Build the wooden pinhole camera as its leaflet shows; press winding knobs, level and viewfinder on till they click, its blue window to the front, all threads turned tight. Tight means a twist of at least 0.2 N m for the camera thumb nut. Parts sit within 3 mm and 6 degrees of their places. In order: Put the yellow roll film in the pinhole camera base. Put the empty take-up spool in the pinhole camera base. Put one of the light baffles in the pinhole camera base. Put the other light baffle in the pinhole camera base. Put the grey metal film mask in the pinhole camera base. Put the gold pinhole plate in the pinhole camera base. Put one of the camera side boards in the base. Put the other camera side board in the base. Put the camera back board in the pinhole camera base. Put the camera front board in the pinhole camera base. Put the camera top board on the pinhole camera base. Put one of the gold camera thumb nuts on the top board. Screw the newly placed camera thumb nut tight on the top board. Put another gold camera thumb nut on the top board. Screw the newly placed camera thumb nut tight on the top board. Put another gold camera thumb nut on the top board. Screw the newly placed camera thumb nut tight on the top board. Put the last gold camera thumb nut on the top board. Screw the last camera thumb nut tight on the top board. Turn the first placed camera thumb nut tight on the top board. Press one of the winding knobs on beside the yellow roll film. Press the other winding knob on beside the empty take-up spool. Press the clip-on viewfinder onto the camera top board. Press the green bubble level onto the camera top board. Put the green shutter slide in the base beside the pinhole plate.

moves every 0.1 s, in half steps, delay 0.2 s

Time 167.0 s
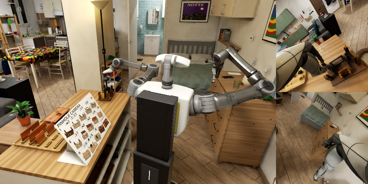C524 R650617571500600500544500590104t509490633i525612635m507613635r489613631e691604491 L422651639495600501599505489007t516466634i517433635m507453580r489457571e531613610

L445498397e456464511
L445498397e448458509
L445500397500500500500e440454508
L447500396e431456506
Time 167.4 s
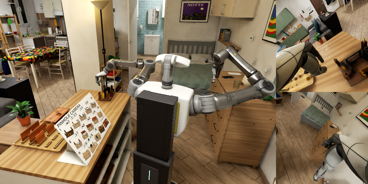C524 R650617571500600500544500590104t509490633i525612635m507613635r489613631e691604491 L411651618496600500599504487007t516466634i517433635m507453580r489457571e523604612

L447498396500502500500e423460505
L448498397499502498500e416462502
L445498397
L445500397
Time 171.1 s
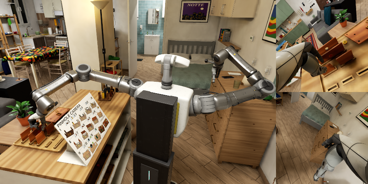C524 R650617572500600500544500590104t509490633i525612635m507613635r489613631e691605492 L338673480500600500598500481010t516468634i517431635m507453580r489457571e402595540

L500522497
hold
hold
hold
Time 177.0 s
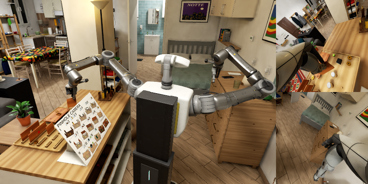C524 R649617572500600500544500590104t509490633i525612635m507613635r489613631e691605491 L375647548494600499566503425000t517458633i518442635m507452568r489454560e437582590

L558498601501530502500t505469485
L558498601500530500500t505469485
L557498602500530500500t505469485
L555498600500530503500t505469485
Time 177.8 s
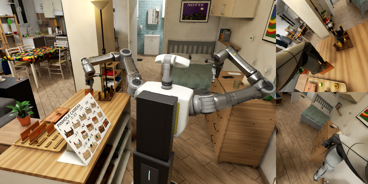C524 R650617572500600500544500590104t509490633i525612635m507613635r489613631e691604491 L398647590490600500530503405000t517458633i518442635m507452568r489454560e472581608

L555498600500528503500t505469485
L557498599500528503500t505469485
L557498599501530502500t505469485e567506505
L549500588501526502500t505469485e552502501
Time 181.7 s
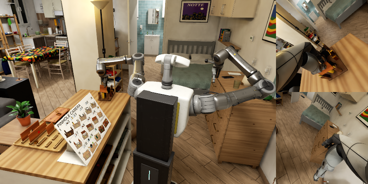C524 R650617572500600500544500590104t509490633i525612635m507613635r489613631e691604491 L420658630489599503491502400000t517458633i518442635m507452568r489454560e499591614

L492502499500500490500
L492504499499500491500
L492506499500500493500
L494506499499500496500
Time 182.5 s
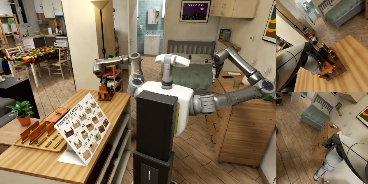C524 R650617572500600500544500590104t509490633i525612635m507613635r489613631e691604491 L418660631498600502491502400000t517458633i518442635m507452568r489454560e492591614

L500510497500500497500
L500524497
L500538497500500497500e490512502
L499548498e491520504
L500552497
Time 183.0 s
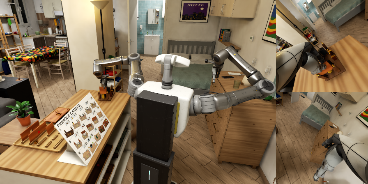C524 R650617572500600500544500590104t509490633i525612635m507613635r489613631e691604491 L418663630500600502491502400000t517458633i518442635m507452568r489454560e491592614

L500552497
L502540499
L502524499
L502510499
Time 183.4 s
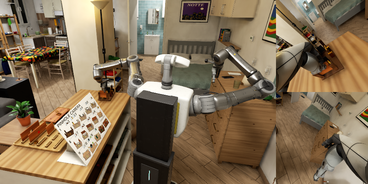C524 R649617572500600500544500590104t509490633i525612635m507613635r489613631e691605491 L417673630500600503491503400000t517458633i518443635m507452568r489454560e489596615

L502502499
hold
hold
L500498497
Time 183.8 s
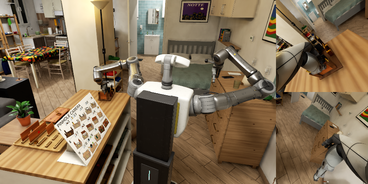C524 R650617572500600500544500590104t509490633i525612635m507613635r489613631e691604491 L417676630500600503491503400000t517458633i518443635m507452568r489454560e488599616

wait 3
Lt503481492i503518492
Lt501497499i501503499
Lt500501500i500499500
hold
Lt500501500
Li500500499
Lt499503500i499497500
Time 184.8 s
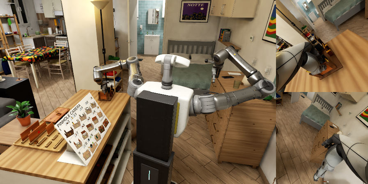C524 R650617572500600500544500590104t509490633i525612635m507613635r489613631e691605491 L418676630500600503491503400000t517461634i518440635m507452568r489454560e488599616

L499498498i499496500
Lm500500501r500500501
Li500497500m500499504r500502505
L500488497m500500505r501503507
L502460499m499501508r500502507
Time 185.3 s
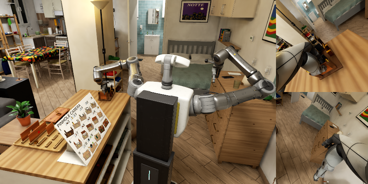C524 R650617572500600500544500590104t509490633i525612635m507613635r489613631e691604491 L417676630500600503491503400003t516463634i517437635m507452568r489454560e488599616

L503432498r500501505
L502414496m500500503r500500504
L496408488502498499500m500500502
L485412471502492499500m500500502e500450486
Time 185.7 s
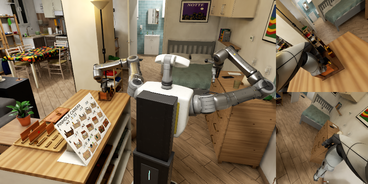C524 R650617572500600500544500590104t509490633i525612635m507613635r489613631e691604491 L418670631500600503491503400004t516463634i517435635m507452576r489457569e489595615

L468430447499484498500t500501500m500500502e485458486
L453462423499476498500m500500502e469474490
L445486407499470498500e457492494
L440498400500466500500e448496492
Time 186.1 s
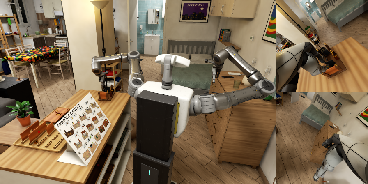C524 R650617572500600500544500590104t509490633i525612635m507613635r489613631e691604491 L415653625500600503497503400004t516464634i517435635m507452579r489456571e489585612

L441498398498466501500
L441498398497466500500
L442498399497466500500
L442498399500466500500
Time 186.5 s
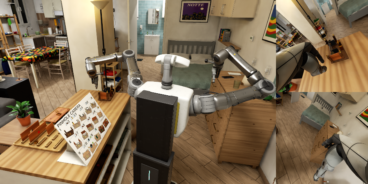C524 R650617572500600500544500590104t509490633i525612635m507613635r489613631e691604491 L403651606500600503519503402005t516464634i517435635m507453580r489456571e478583610

L442498399500468500500
L442500399498468501500
L441498398497468500500
L442498399497466500500
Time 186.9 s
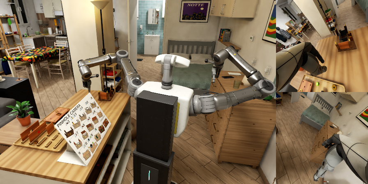C524 R650617572500600500544500590104t509490633i525612635m507613635r489613631e691605491 L391651586500600503542503409005t516464634i517435635m507452580r489456571e463584606

L442498399498466501500
L442498399498466501500
L442498399498466501500
L442498399498466501500
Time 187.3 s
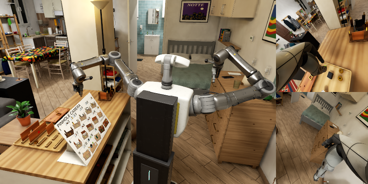C524 R650617572500600500544500590104t509490633i525612635m507613635r489613631e691605491 L379651566500600502562501421005t516464634i517435635m507452580r489456571e448585599

L442498399498466501500
L442498399498468501500
L442498399498468501500
L442498399500466503500
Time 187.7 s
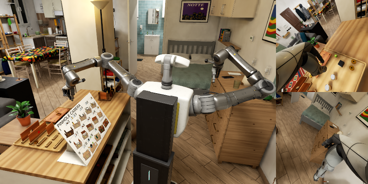C524 R649617572500600500544500590104t509490633i525612635m507613635r489613631e691605491 L366651545500600501579500438005t516464634i517435635m507452580r489456571e434586590

L442498399500466503500
L442498399498466501500
L445504404498468501500
L450520415498470501500
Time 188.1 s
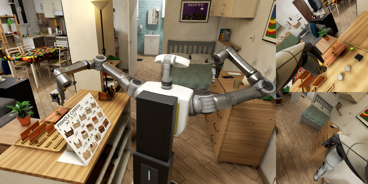C524 R649617572500600500544500590104t509490633i525612635m507613635r489613631e691605491 L354651525500600501591500458005t516464634i517435635m507452580r489456571e422587578

L460540433500476503500
L476560458500486503500
L488570479
L497570495498498501500
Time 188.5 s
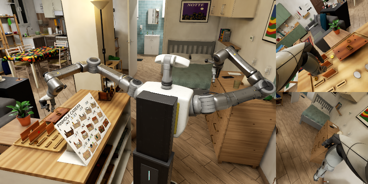C524 R649617571500600500544500590104t509490633i525612635m507613635r489613631e691605491 L344655508501600501597499478005t516464634i517435635m507452580r489456571e413588565

L500556500
L500528500
hold
L502498499
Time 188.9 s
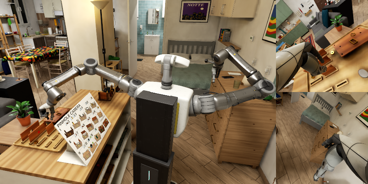C524 R649617572500600500544500590104t509490633i525612635m507613635r489613631e691605491 L342669505500600500598500481005t516464634i517435635m507452580r489456571e411589561

hold
L502506499
L503522498
L505536497
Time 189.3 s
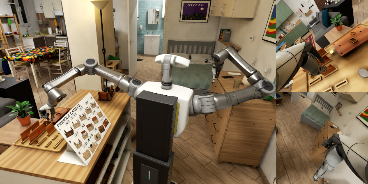C524 R650617572500600500544500590104t509490633i525612635m507613635r489613631e691605491 L342670505500600500598500481005t516464634i517435635m507452580r489456571e411589561

L504542495
L500534497
L500518497
hold
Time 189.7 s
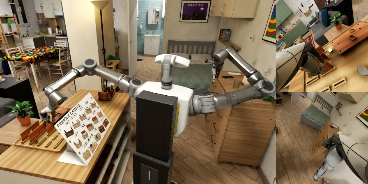C524 R649617572500600500544500590104t509490633i525612635m507613635r489613631e691605491 L343676505500600500598500481005t516464634i517435635m507452580r489456571e410590559

hold
hold
hold
Li499499500
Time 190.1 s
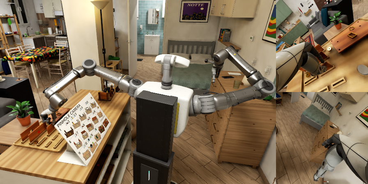C524 R650617572500600500544500590104t509490633i525612635m507613635r489613631e691605491 L343679505500600500598500481005t516464634i517435635m507452580r489456571e409590558

Lt501497501i500503501
hold
Lt501496500i501505500
Lt501494500i501507500
Li501506500
Lt500499500
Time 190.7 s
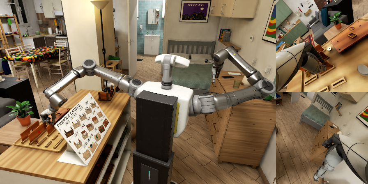C524 R649617572500600500544500590104t509490633i525612635m507613635r489613631e691605491 L343679505500600500598500481000t517461634i518439636m507452580r489456571e409590558

L500482497t501490496i502513495m500501499r500500499
L500462497t503476490i504524489m500500496r500500497
L502436499t504465482i506533481
L502418499t504467483i506532482m500500497r500500497
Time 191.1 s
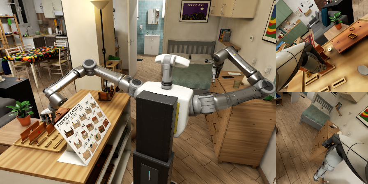C524 R649617572500600500544500590104t509490633i525612635m507613635r489613631e691605491 L343676505500600500598500481000t517460635i518442636m507453579r489456571e409590558

L500406497t504467484i507533482m500500497r500500497
L500404497t504468485m500500497r500500497
L500412497t504468484m500500497r500500497
L502428496t504467484i507533482m500500497r500499497
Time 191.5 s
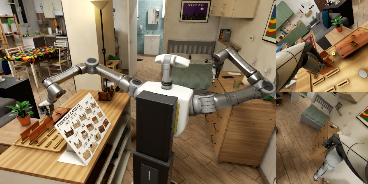C524 R650617572500600500544500590104t509490633i525612635m507613635r489613631e691605491 L343660505500600500598500481000t517458634i518443636m507453575r489456566e412589563

L500454497t504467484m500500497r500499497
L500480497t504467484m500500497r500499497
Lt504467484m500500497r500499498
Lt504467484m500499498
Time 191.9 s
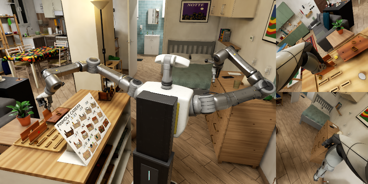C524 R650617572500600500544500590104t509490633i525612635m507613635r489613631e691605491 L343647505500600500598500481000t517458634i518443636m507452571r489455562e413588565

Lt504467484m500499498r500498499
Lt504467484
Lt504467484
L502498496t504467484
Lt504467484
Lt504467484
L502500496t504467484
Lt504467484
L507498507501502502500t504467484
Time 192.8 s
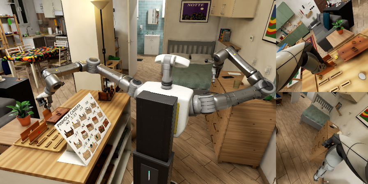C524 R649617572500600500544500590104t509490633i525612635m507613635r489613631e691605491 L343647505500600500598500481000t517458634i518443636m507451568r489453560e413588565

L517498532500510503500t504467484
L530498560500516503500t504467484
L542498585498522501500t504467484
L549498595500524500500t504467484
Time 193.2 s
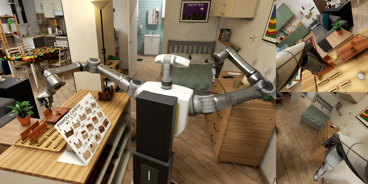C524 R649617571500600500544500590104t509490633i525612635m507613635r489613631e691605491 L344647508499600500598501478000t517458634i518443636m507451568r489453560e415588567

L550498599501526502500t504467484
L550498599501526502500t504467484
L550498599501526502500t504467484
L550498599500526500500t504467484
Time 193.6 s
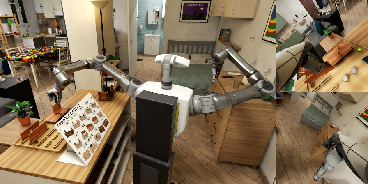C524 R650617572500600500544500590104t509490633i525612635m507613635r489613631e691605492 L353647526497600499593503463000t517458634i518443636m507451568r489453560e424587581

L550498599500526500500t504467484
L551498601501528502500t503467484
L551498601501528502500t503467484
L551498598501526502500t503467484
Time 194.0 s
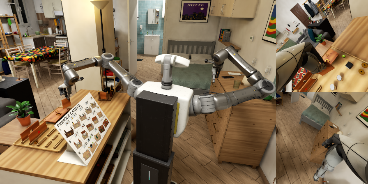C524 R649617572500600500544500590104t509490633i525612635m507613635r489613631e691605491 L363647547495600499585504447000t517458634i518443636m507451568r489453560e438586593

L551498598500526500500t503467484
L550498599500526500500t503467484
L550498599501526502500t503467484
L549498598501526502500t503467484
